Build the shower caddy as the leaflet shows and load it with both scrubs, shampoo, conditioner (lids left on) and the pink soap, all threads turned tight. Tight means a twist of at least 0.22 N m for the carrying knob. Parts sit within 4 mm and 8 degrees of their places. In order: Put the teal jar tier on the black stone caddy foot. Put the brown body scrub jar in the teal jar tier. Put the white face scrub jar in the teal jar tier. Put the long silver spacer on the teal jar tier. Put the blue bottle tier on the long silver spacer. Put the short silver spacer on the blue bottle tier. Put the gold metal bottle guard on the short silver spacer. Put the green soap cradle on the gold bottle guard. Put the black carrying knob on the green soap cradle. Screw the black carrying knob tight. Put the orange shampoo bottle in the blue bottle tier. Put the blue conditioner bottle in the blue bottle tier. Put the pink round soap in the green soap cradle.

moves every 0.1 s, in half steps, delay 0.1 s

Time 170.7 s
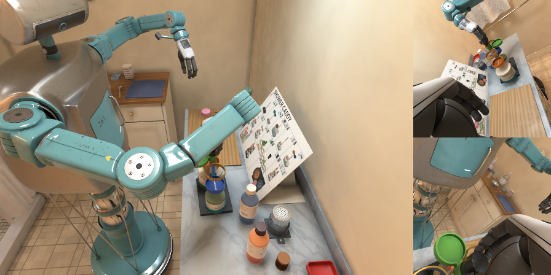C541 R501630392499600500440500580029t516522625i521567626m503564626e464595333 L475615496500600500445500584037t515479625i521427626m504427626e403582550

R500500498498566500500t501525492i499481494m501491496e475506436
R501500496498594500500t502527491i499481493
R500500498500604500500t503529490i498479492m500490496
R500500498500604498500t505532489i498476491m500488495
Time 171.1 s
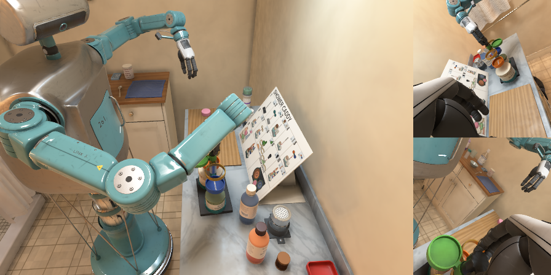C541 R501630392499600499475501597026t514524624i522565626m504564625e460596323 L475615496500600500445500584037t515479625i521427626m504427626e403582550

R500500498500604498500t505533488
R500500498500604500500
R499500498500604500500t505534487i499476490
R498500500500604500500
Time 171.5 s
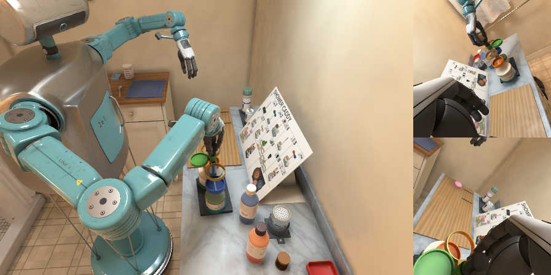C541 R501630392499600499547501588025t514524624i521565626m503563625e453595312 L475615496500600500445500584037t515479625i521427626m504427626e403582550

R498500500500604500500e515490520
R498500501498606500500
R498500501498606500500t507531489i496477491m501489495
R498500501498604500500t503516496i497489497m501495498
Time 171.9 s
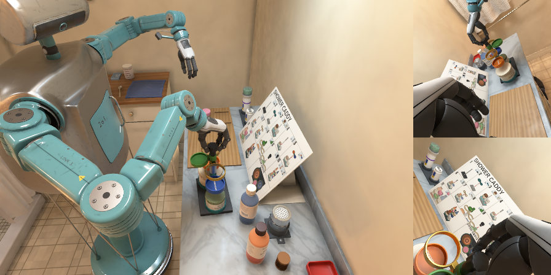C541 R501630392499600500594501533025t513525624i524565626m503563625e456593315 L475615496500600500445500584037t515479625i521427626m504427626e403582550

R497500503498604500500t499500500i501500500m500500501e542488579
R497500503498550500500t499499500i501501500m500501500e523474541
R497500503500466500500t500499500i501501500m500501500
R498500501502406500500t501498500i500501500m500501499
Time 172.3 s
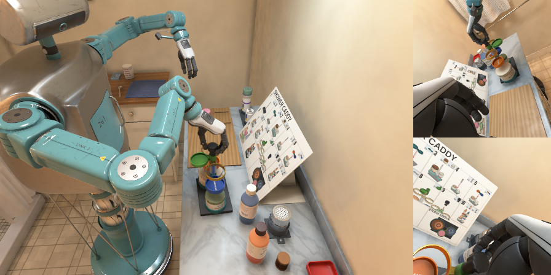C541 R501630392499600500596501473028t512523624i524567626m503565626e463591327 L475615496500600500445500584037t515479625i521427626m504427626e403582550

R496500499502386500500t501497499i501503499m500502499
R498500500500384500500t501495500i499508499m500508499
R500498502500388500500t502498500m501509499
R502498500502394500500i497504500m501506500
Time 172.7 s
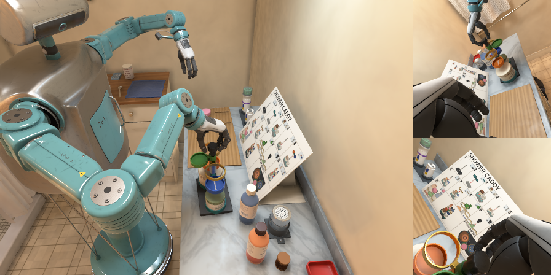C541 R501630392499600499585502553038t513519624i524572625m503571625e454591311 L475615496500600500445500584037t515479625i521427626m504427626e403582550

R502498499502398500500t501501500i498500500m501501500
R502500499502398500500
R500500500502394500500i500499500m500498500
R500502502502390500500i500499500
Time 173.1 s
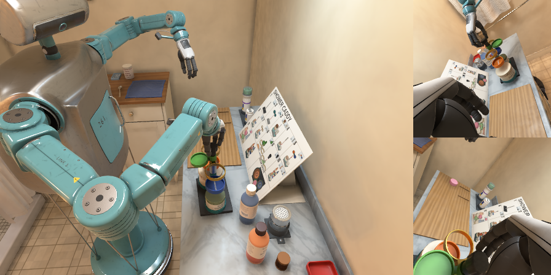C541 R501630392499600499536502593040t515520624i521574625m504575625e454593312 L475615496500600500445500584037t515479625i521427626m504427626e403582550

R500500502502386499500
R500500502502384499500t500502500i500497500m500498500
R500500500500382500500t500505500i500495500m500496500
R500500500500398500500i500495500m500496500e536474602
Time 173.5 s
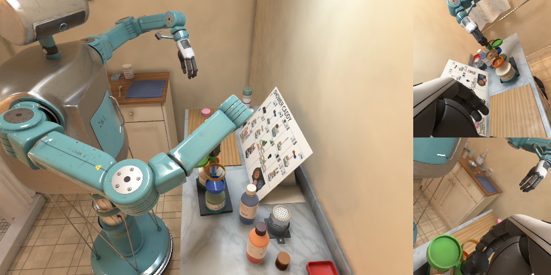C541 R501630392499600500458499591038t515520624i521573625m504573625e462594327 L475615496500600500445500584037t515479625i521427626m504427626e403582550

R500500502498476500500t500504500i500495500m500496500
R500498500496560499500t500499500i500495500m500496500
R499500496496606499500i500497500m500496500
R499500496498616500500i499500500m500496500e453508393
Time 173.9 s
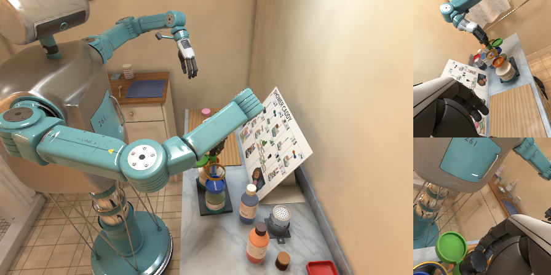C541 R501630392499600499439500580031t514522624i521568626m504568625e465593333 L475615496500600500445500584037t515479625i521427626m504427626e403582550

R500500498500616498500m500498500
R502500499500614498500t501513498i499490498m500496499
R500500498500608498500t503525493i499482494m500493497
R500500500500604498500t504533488i499476491m500489495
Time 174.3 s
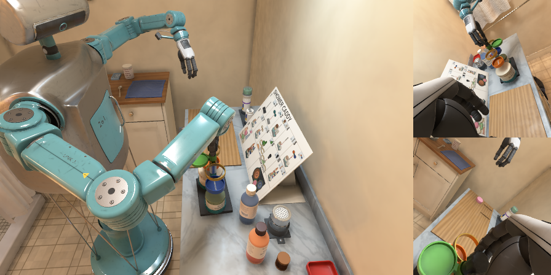C541 R501630392499600499516501599029t515523624i521567626m504566625e456593314 L475615496500600500445500584037t515479625i521427626m504427626e403582550

R500500500500604498500
R500498500500606500500t504532488i499476491m501489496
R500498500500608500500
R500500500499612498500
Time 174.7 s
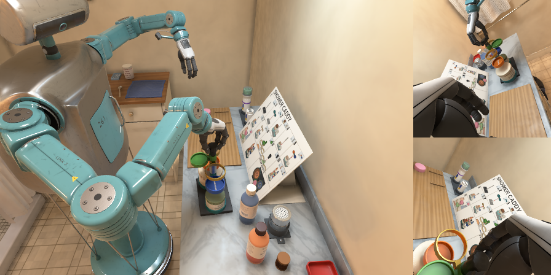C541 R501630392498600499579502561026t514526624i520567625m503565625e453591311 L475615496500600500445500584037t515479625i521427626m504427626e403582550

R500500500499616498500t502518495i501486496m500494498
R500500502498618500500t500502500i500499500m500499500e548494588
R498498501498576500500t500499500i500501500m500501500e532478562
R498498501498488500500t501499500i499502500m500502500
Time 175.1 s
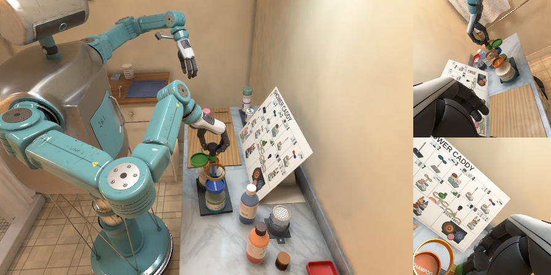C541 R501630392499600500597501476028t513524624i520568626m503566626e463589327 L475615496500600500445500584037t515479625i521427626m504427626e403582550

R498500500500416500500t501499499i500502499m500502499
R499500498500386500500t501498500i500502500
R499500498500384500500t500495500i500505500m500505500
R500500500502388500500t500497500i501505500m501506500
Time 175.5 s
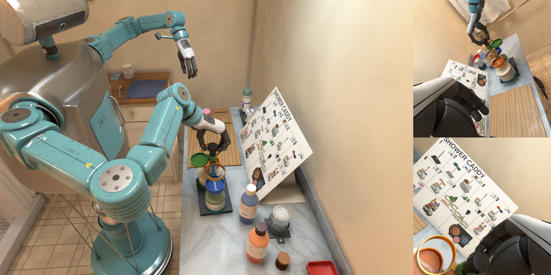C541 R501630392499600499598502521032t514523624i520570625m503569625e457589317 L475615496500600500445500584037t515479625i521427626m504427626e403582550

R502500500502392500500i501502499m501504500
R502498500502396499500t501500500i501500500
R502498500502398500500
R502500500502394500500
